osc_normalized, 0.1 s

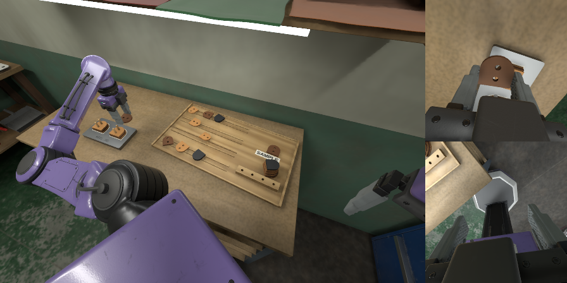R 326 -66 328, 0 0 -100, 0 -100 0, 94. L 158 716 99, 0 -1 -100, -80 -60 0, 50. Base. Head 50 51. Camera 99 59 597, 41 48 -78, 77 -64 0

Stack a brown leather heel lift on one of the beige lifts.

[0.000, 0.000, 0.000, 0.000, 0.000, 0.000, -1.00, -0.076, 0.067, -0.002, -0.001, 0.001, 0.293, 0.15, 0.000, 0.000, 0.000, 0.000, 0.000]
